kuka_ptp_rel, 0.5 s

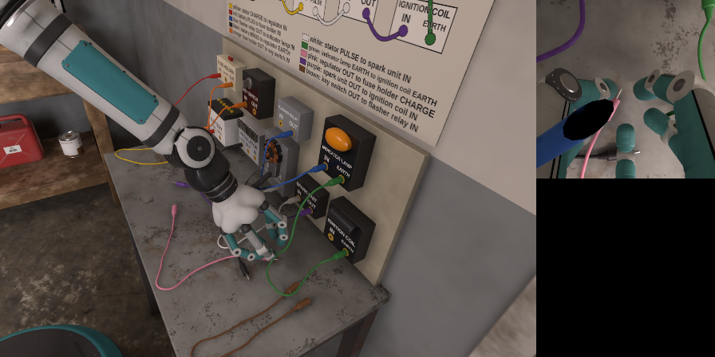R joints 36 27 109 141 -13 -21, 560 -401 51, 36 -43 -83, -90 -41 -18, 35, tips 0 -26 146, 24 -8 146, 15 20 146, -15 20 146, -24 -8 147. Torso joints 563. Base. Camera 216 -711 553, 59 55 -59, 71 -70 5

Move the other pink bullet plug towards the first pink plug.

PTP_REL {A1 0.00, A2 1.65, A3 -0.64, A4 -2.93, A5 0.78, A6 3.01}
GRIP(34.5)
